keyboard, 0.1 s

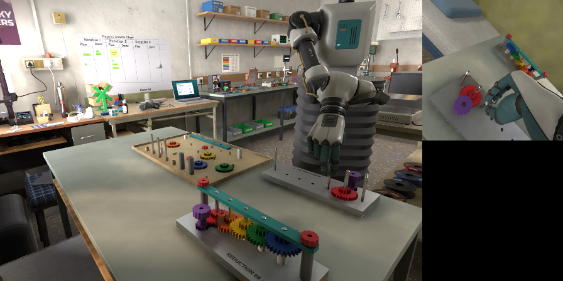R 292 265 581, 2 100 -3, -56 -1 -83, 6, tips 15 35 124, 23 53 125, 6 57 125, -10 43 56, -22 41 51. Base. Camera 1160, -1 30 95, 100 3 0

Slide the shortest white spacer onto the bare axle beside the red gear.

> d1 f3 x6
